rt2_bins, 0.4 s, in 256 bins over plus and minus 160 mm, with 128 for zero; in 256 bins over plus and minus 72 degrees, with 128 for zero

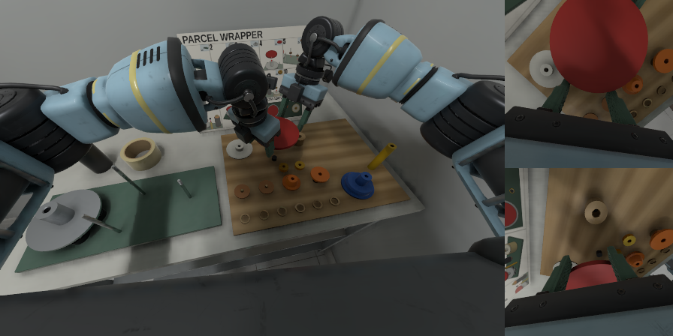R 605 -152 106, -15 20 -97, -76 -65 -2, 61. L 518 -52 107, 19 -19 -96, -76 -65 -2, 60. Base. Head -5 54. Camera 206 -6 441, 58 -5 -81, -8 -100 0

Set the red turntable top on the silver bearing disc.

0 128 128 131 128 128 128 115 128 128 131 128 128 128 116 128 128 128 128 128
